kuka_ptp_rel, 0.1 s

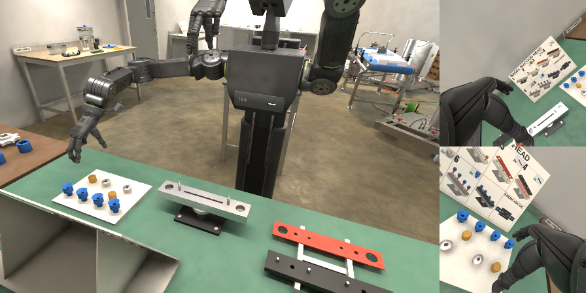R joints 55 76 -55 97 66 -59 33, 543 -433 128, -1 5 -100, 99 -15 -1, 81, tips 13 -11 103, 20 89 104, 5 89 105, -8 34 56, -18 32 51. L joints 146 2 -105 77 111 -81 71, 467 -85 460, 0 0 -100, -100 0 0, 81, tips 13 11 103, 20 -89 104, 5 -90 105, -8 -34 55, -18 -32 51. Torso joints 704. Base. Camera 1001 158 537, -82 -29 -50, -36 93 5

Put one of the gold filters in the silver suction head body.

R: PTP_REL {A1 1.14, A2 -0.04, A3 -1.76, A4 -0.69, A5 -0.39, A6 0.37, A7 0.08}
L: PTP_REL {A1 -0.10, A2 0.13, A3 -0.14, A4 0.62, A5 -0.16, A6 0.35, A7 0.43}
SET_torso({t1 3.0})
